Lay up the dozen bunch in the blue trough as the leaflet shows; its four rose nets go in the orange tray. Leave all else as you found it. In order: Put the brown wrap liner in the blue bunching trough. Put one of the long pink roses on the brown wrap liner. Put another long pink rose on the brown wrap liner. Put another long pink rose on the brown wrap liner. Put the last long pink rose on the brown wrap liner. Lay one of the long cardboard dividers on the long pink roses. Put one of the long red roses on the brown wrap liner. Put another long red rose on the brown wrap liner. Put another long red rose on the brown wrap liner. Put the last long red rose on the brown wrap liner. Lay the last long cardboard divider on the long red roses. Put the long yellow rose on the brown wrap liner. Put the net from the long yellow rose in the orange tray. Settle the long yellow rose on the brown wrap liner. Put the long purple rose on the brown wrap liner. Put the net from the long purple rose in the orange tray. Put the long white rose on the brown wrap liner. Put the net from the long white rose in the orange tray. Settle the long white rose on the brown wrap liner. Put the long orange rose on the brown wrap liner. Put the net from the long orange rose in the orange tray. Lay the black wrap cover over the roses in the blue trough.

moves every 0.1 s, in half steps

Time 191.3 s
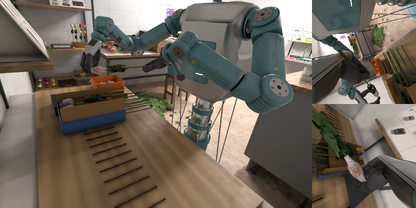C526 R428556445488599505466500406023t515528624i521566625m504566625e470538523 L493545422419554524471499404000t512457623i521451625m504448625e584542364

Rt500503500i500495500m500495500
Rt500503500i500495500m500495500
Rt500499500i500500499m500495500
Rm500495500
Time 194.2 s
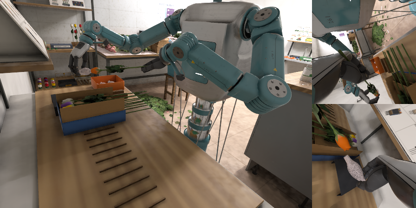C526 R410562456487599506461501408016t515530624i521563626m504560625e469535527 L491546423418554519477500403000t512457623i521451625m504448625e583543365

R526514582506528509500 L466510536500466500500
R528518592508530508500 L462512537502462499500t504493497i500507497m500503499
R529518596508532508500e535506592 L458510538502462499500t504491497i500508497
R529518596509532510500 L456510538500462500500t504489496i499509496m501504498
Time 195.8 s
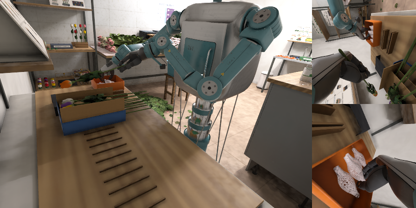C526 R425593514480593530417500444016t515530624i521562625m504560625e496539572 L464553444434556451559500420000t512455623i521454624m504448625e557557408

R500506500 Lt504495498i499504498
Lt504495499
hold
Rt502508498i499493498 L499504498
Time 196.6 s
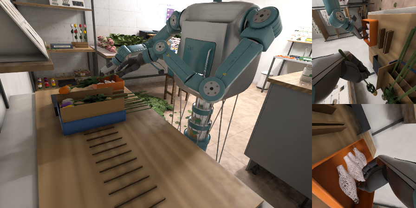C526 R425593513480593530417500444019t515528625i521564626m504561625e496540572 L462560442434556451559499420000t512455623i521454624m504447626e559557404

R498476501t500498500i500502500m500503500 L494546493503500497500
R498454501t500496500i500505500m500506500 L499540498506502492500
R499430496499500502500t500498500m500506500 L504536499512504482500
R499414488493498504500 L506534498518504473500i499502499
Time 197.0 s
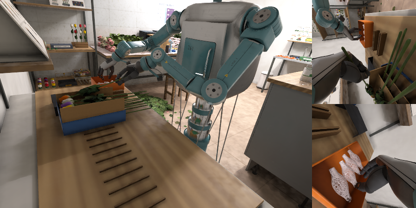C526 R425587514480593530417500444026t515525625i521567626m504566625e494536574 L462569441436561453559500419000t512455623i521454624m504447626e560558403

R498420468484496508500m500502500 L505532497521506470500
R495436450476494512500 L505532497523506469500
R494458439471492516500 L505532495519506470500
R494476437468492519500 L503530495516506475500
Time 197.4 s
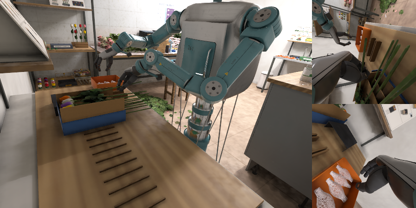C526 R424571505472595517419486442029t515525625i521569626m504569625e493535574 L464576441450580466556500417000t511454623i521453624m504447626e557555400

R494488437468492519500 L501522496512504482500
R493490436468492519500 L501514498507502488500
R493490434470492518500
R495490435470492518500 L499502498501500498500
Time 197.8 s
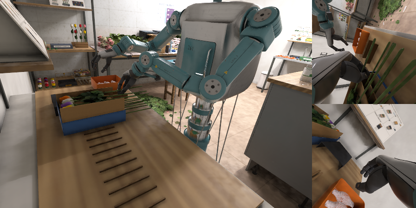C526 R422568490460591492426463444029t515525625i521569626m504569625e498545569 L464581441459587474553500415000t511454623i521453624m504447626e556554400

R496490437468492519500
R497492441470492518500 L500500500
R496494447473492515500
R497496455478494512500
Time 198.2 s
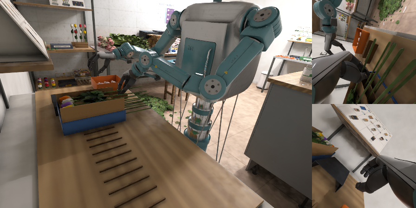C526 R421565475449580468436440452029t515525625i521569626m504569625e503554560 L464581441459588474554500416000t511454623i521453624m504447626e556554400

R496498468484496508500
R496498478489498507500
hold
R501500496
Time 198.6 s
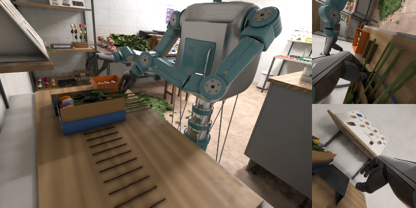C526 R420565470446574461440433456029t515525625i521569626m504569625e505558556 L464581441459588474554500416000t511454623i521453624m504447626e556554400

hold
R500500500
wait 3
R499500502
hold
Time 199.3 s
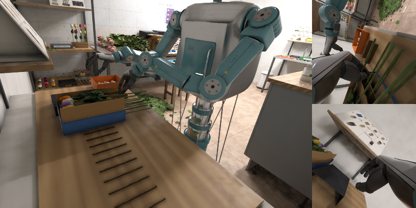C526 R420565470446574461440433456029t515525625i521569626m504569625e505558556 L464581441459588474554500416000t511454623i521453624m504447626e556554400

hold
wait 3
L498502501t504496499i500502499
L498504501t504502500i500496500m500499499
Lt504511501i500488501m500493499
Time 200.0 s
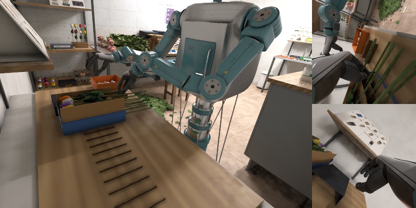C526 R420565470446574461440433456029t515525625i521569626m504569625e505558556 L464581441459588474554500416000t511454623i521452624m504447626e556554400

L501502502t504514502i500489501m500490500
Lt503513502i500488501m500492500
hold
Lm500499500
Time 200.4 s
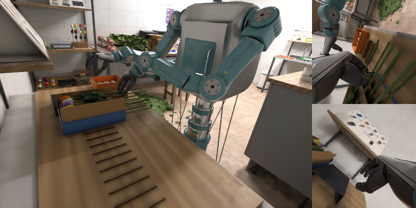C526 R420565470446574461440433456029t515525625i521569626m504569625e505558556 L464582441459588474554500416015t515468624i521439625m504437625e556554400

hold
hold
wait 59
L499476498
L503452495t500501500m500499500
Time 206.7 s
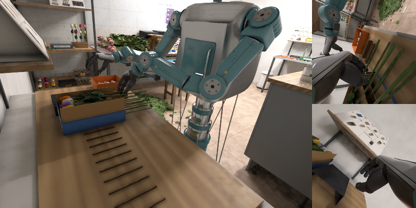C526 R420565470446574461440433456029t515525625i521569626m504569625e505558556 L464580441459588474554500416016t515468624i521437625m504437625e556553400

L514434482
R501502498 L530430463t500502500i500498500m500498500
R505514486497498503500 L547446444m500499500
R508528475494500508500 L560468428t500503500i500498500m500498500
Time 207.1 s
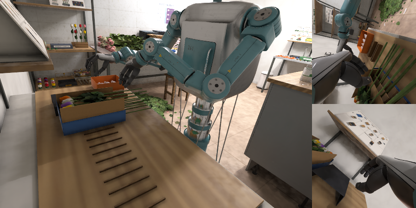C526 R420565469446574460440433456029t515525625i521569626m504569625e505559555 L468567436459587474553500415019t515470624i521436625m504436625e557551392

R512546460492500510500 L566484421498498501500e560500428
R515560446491500513500 L568490420t500502500i500498500m500498500
R518568443491500515500 L566490421
R519570447491500513500 L566488421t500502500i500498500m500498500
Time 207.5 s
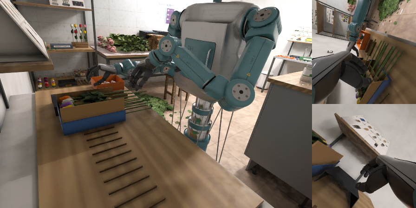C526 R423577459439566455447425461029t515525625i521569626m504569625e516568540 L484563417458587473554500416024t515472624i521434625m504434625e571551378

R516566465494500508500 L568488420
R509556481497500505500 L569488418t500503500i500498500m500498500
R503542495 L567488418i500498500
R499528498 L564486421i500498500m500498500
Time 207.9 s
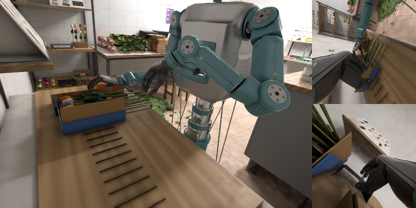C526 R425589453437562453451421463029t515525625i521569626m504569625e523571529 L499560400459587473554500416028t515475624i521432625m504432625e589546367

R500514500 L556488431498498501500
L545490445t501501500i500499500e565476479
L533494460
L521494472
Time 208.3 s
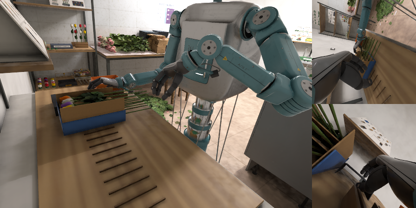C526 R425591453437562453451421463029t515525625i521569626m504569625e523571528 L509558388458587472555500416030t515476624i521430625m504430625e603541361

R498500501
L503500495
hold
hold
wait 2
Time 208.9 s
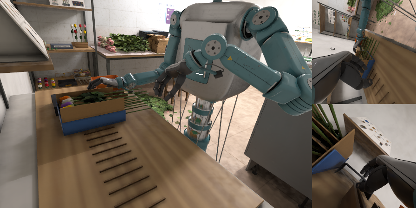C526 R425591453437562453451421463029t515525625i521569626m504569625e523571529 L511557387459587472555499416031t515476624i521430625m504430625e605540361

R486498493
R471496485500502500500t500501500i500498500
R463498479m500499500
R465500476t500502500m500498500
